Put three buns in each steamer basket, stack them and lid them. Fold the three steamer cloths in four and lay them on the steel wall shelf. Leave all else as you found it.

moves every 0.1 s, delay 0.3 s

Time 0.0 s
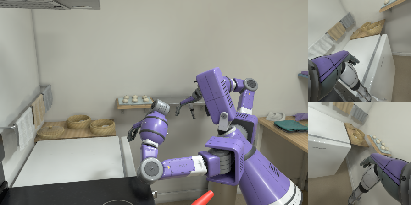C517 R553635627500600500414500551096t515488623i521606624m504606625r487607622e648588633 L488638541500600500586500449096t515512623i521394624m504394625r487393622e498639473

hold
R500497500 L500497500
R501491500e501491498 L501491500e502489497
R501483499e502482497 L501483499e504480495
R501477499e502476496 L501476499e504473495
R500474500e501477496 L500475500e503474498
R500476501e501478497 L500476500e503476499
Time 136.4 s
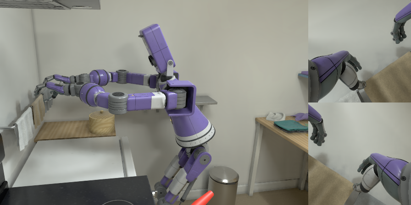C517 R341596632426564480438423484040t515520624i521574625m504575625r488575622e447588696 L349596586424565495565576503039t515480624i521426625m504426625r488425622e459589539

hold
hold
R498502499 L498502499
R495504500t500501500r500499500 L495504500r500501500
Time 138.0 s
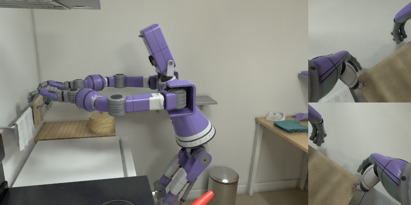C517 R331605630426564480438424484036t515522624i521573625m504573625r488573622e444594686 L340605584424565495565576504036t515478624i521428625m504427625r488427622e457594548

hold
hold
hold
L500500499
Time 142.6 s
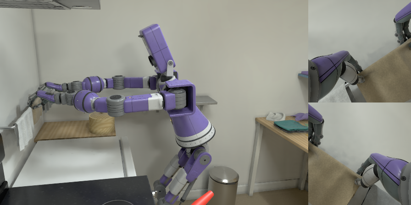C517 R328608630426564480438424484008t515534625i520557627m504557626r487556622e443596683 L337607584423564495564577504008t515467626i520443627m503444627r487445624e456596551

R507493501 L508495501501500500500m500515492
R508492501 L509493501
R509491501 L510492501
R510491501i500476490 L511491501i498524489e501494493
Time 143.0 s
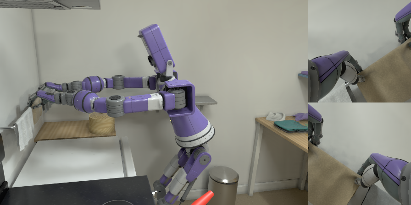C517 R328608630426565480437424484008t516535625i519557627m505557626r488556622e443595684 L337607584424564494564577504008t516466626i521442627m505443628r487444624e456596550

R512490501 L512490501
R513489501 L513490501
R513489501 L514489502
R513489501500500501500 L515488502
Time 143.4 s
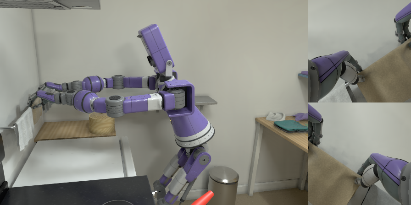C517 R328607630427565481437424483008t516535625i521558627m505558626r488556622e443595685 L337607583424565495565576504008t517465625i522442627m502443628r487444624e456594548

R513489501 L515488502
R511491501 L514489502
R502500501t503528486 L503499499t503472486i496518492m502509496
R498501500t503529485e501495502 L497502500
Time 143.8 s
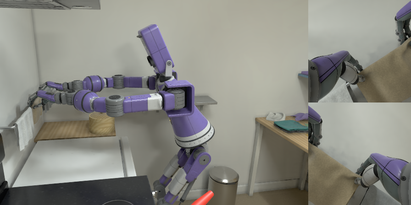C517 R330606631426565481437424484007t516536625i523557627m505558627r488554621e444594687 L338607583424565495565576504009t517466625i524442627m502442628r486443624e456594548

R500498500e501495502 L500499500
R503495500e500496502 Lm500510495
Re500500501
hold
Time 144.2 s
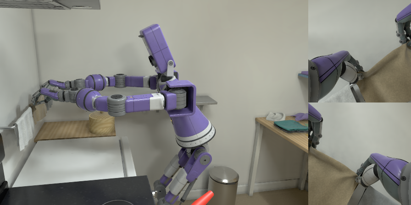C517 R333604631426565481438424484000t516540623i522553626m505555625r488552620e444593689 L341604584424564495564576504000t516458623i524448626m505449625r488453620e457593546

hold
Lt503472486
L501500500
R501499500 Lt503472485
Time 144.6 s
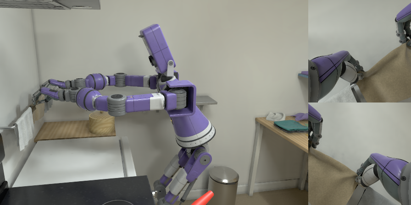C517 R333603631426564481438423484000t516540623i522553626m505555625r488552620e444592689 L342603584423564495564577504000t516458623i525448626m505449625r488453620e457593545

R501499500
hold
hold
hold
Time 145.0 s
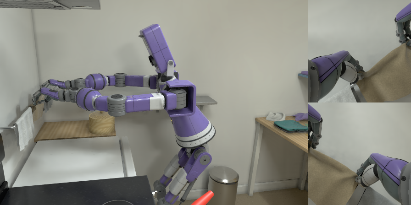C517 R334603631426564481438423483000t516540623i522553626m505555625r488552620e444592689 L342603584424564495564577504000t516458623i525448626m505449625r488453620e457593545

hold
hold
hold
hold
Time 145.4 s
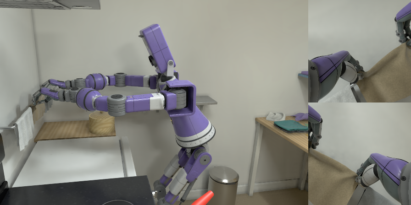C517 R334603631426564481438423484000t516540623i522553626m505555625r488552620e444592689 L342604584424564495564577504000t516457623i525448626m505449625r488453620e457593545

hold
hold
hold
hold
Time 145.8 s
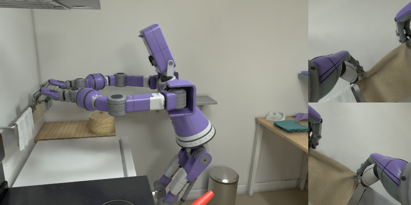C517 R334603631426564481438423484000t516540623i522553626m505555625r488552620e444592689 L342604584424564495564577504000t516457623i525448626m505449625r488453620e457593545

hold
hold
hold
R501498500 L501498500
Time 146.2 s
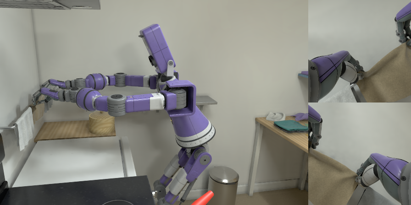C517 R334603631426564481438423484000t516540623i522553626m505555625r488552620e444592689 L342603584424564495564577504000t516457623i525448626m505449625r488453620e457593545

R503496500 L503496501
R505494500 L505494501
R507493500 L507492501
R508490501 L508489502
R510489501 L509488502
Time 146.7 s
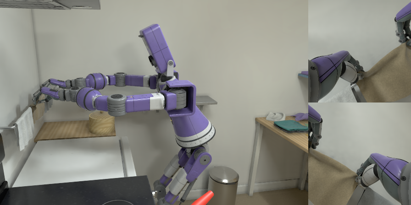C517 R334602631426564481438423484000t516540623i522553626m505555625r488552620e445592690 L343602584424564495564577504000t516457623i525448626m505449625r488453620e457593545

R510488502 L510487502
R510487502 L511486501
R510487503 L511487502
R511488502 L510488501
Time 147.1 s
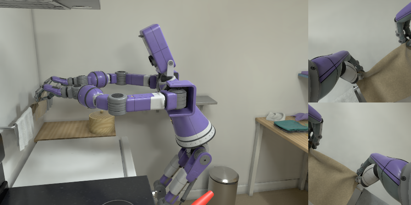C517 R338598631426564481438423484000t516540623i522553626m505555625r488552620e446590693 L346598585424564495564577504000t516457623i525448626m505449625r488453620e458591542

R511488502 L511488502
R511489502 L512488502e503490494
R512489502 L512489502
R513489502500500499500 L512489502500500499500
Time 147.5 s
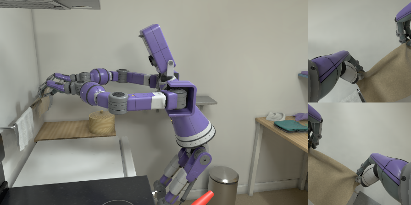C517 R342593633426564481438423484000t516540623i522553626m505555625r488552620e448587697 L351593586424564495564577504000t516457623i525448626m505449625r488453620e459589539

R513491501500500498500 L512491502500500498500
R513490502501500498500 L513489502500500498500
R513490502501500498500 L513491502500500497500
R514490502500500498500 L513490503
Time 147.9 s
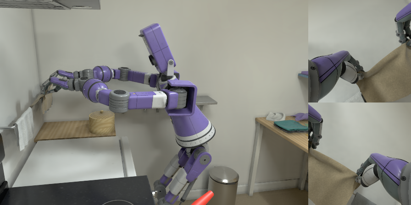C517 R348588634427565481437424484000t516540623i522553626m505555625r488552620e450583702 L356588587424565495565576504000t516457623i525448626m505449625r488453620e461585536

R514491503500500497500e507488508 L514490503500500498500
R514491502 L514492503500500497500
R514491503501500498500 L514492502
R514493502501500497500 L513493502500500498500
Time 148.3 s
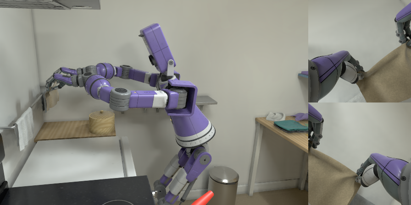C517 R353584635428567481435426483000t516540623i522553626m505555625r488552620e452581704 L361584588426567495567574504000t516457623i525448626m505449625r488453620e462583535

R512493502 L512493501500500498500
R510494502500500498500 L510494502500500498500e502491498
R507495502 L508496501
R505496501 L505497500500500499500
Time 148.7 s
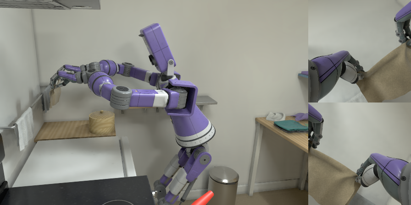C517 R359581636430570482433428482000t516540623i522553626m505555625r488552620e455577708 L367581589428569495569572505000t516457623i525448626m505449625r488453620e463580533

L503498500
hold
hold
hold
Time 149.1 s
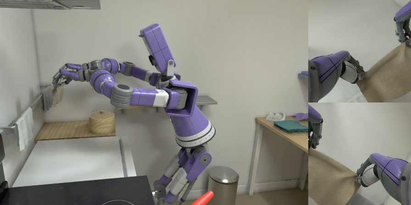C517 R362579637431570482432429482000t516540623i522553626m505555625r488552620e456576709 L370580590429571495570571504000t516457623i525448626m505449625r488453620e464578532

hold
hold
hold
hold
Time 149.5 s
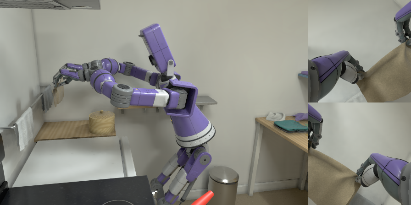C517 R362579637431570482432429482000t516540623i522553626m505555625r488552620e456576709 L370580590429571495571571505000t516457623i525448626m505449625r488453620e464577532

B500502500
B499507500
B499514500
R500500498 B498522500
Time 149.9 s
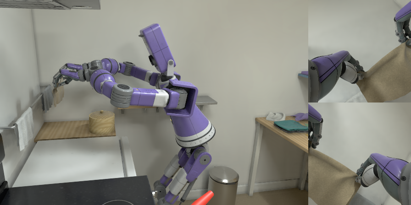C517 R362579637431570482432429482000t516540623i522553626m505555625r488552620e456576709 L370580590429571495571571505000t516457623i525448626m505449625r488453620e464577532

B498528500
B497532500
B497534500
L500500500 B497535500
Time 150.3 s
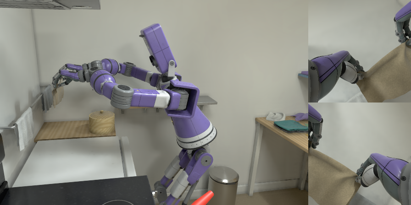C517 R363580629431570482432429482000t516540623i522553626m505555625r488552620e458576701 L372580582429571495571571504000t516457623i525448626m505449625r488453620e466577524

B497533500
B497530500
B498525500
B499519500
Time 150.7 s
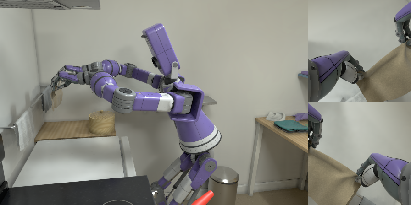C517 R366579616431570482432429482000t516540623i522553626m505555625r488552620e460576691 L375580570429571495571571505000t516457623i525448626m505449625r488453620e469577513

B499511500
hold
hold
hold
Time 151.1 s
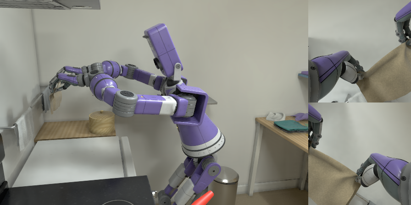C517 R368579606431570482432429482000t516540623i522553626m505555625r488552620e463576680 L377580559429571496571571505000t516457623i525448626m505449625r488453620e471577502

hold
hold
hold
hold
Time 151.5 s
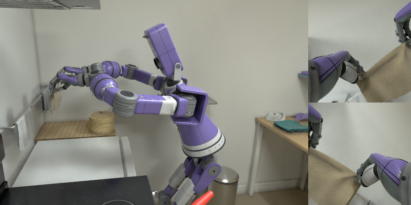C517 R368579607431570482432429482000t516540623i522553626m505555625r488552620e463576679 L377580560429571495571571504000t516457623i525448626m505449625r488453620e471577502

hold
hold
hold
hold
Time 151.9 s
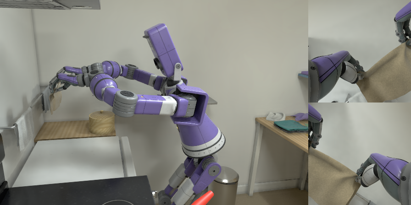C517 R368579607431570482432429482000t516540623i522553626m505555625r488552620e463576679 L377580560429571495571571504000t516457623i525448626m505449625r488453620e471577502

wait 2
R501504499500500499500 L501504499500500499500
R502509498 L502509498
R503516496501500498500 L503516496500500498500
R504521495501499497500 L504521495500500497500
R505527494501499496500 L506526495500500495500
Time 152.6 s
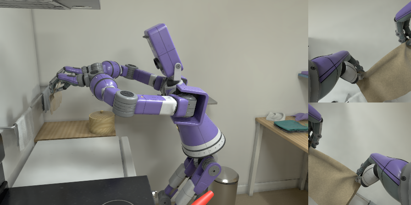C517 R368580606432571482432429482000t516540623i522553626m505555625r488552620e463576679 L377580560430571495571570505000t516457623i525448626m505449625r488453620e471578501

R506531494501499495500 L507530494500500495500e504510491
R507533492501499494500 L507533493500500495500e504510491
R507533492501499494500 L507534492500500495500e505512491
R505533492502500495500 L507534491500500494500e504513491
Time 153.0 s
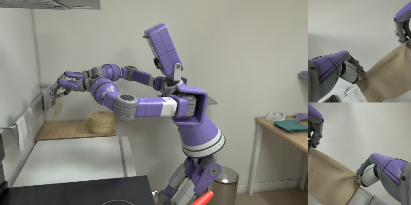C517 R370588605435574482429432481000t516540623i522553626m505555625r488552620e462579679 L379588558433574496574567505000t516457623i525448626m505449625r488453620e472582499

R504532493502500495500e496508496 L507532492500500494500e505512491
R505536492501499494500e496509496 L506535492500500494500e504514492
R506531492501499495500e497507497 L506531492501500495500e505511493
R507535492501499495500e497511496 L506534492501500495500e505513493
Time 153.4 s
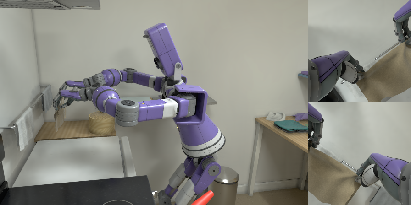C517 R373602602440578483424438479000t516540623i522553626m505555625r488552620e461583679 L382602555438579496578562505000t516457623i525448626m505449625r488453620e474586495

R506533492501499495500 L505532492500500495500e505512494
R506533492501499495500 L506533493500500495500e504512496
R505534493501499495500 L506535494500500495500e504513496
R504535496501500496500 L505535496500500496500e503515498
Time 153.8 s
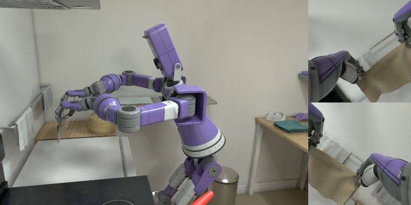C517 R376616599447583485420444477000t516540623i522553626m505555625r488552620e460587677 L385616552444583497583556506000t516457623i525448626m505449625r488453620e476592492

R503535499 L503536497500500497500e502517500
R502535500501500499500 L502536499500500498500e501517501
R501533500500500499500 L502534500e501516502
R501530500500500498500 L503530500500500499500
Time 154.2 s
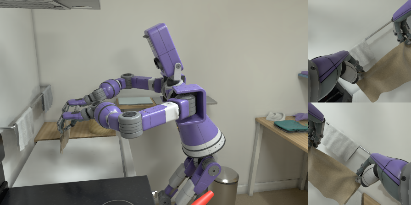C517 R378631596452587485417450475000t516540623i522553626m505555625r488552620e459592675 L388630549450587497586550506000t516457623i525448626m505449626r488453620e478597490

R501524499 L502524500500500499500
R501519499 L502518501500500499500
R501514500 L501512501
L500506500
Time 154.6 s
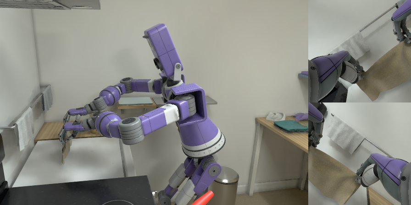C517 R379644596454588486416452475000t516540623i522553626m505555625r488552620e458599674 L389644549452588497587548506000t516457623i525448626m505449626r488453620e479604491

R500502500 L500502500
hold
hold
hold
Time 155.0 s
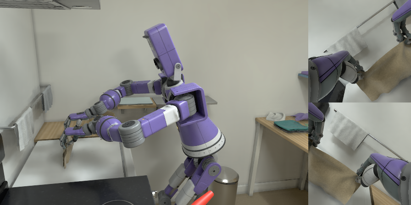C517 R379650596455588486416453475000t516540623i522553626m505555625r488552620e459603673 L389650549453588497588547506000t516457623i525448626m505449626r488453620e479607492

hold
hold
hold
hold
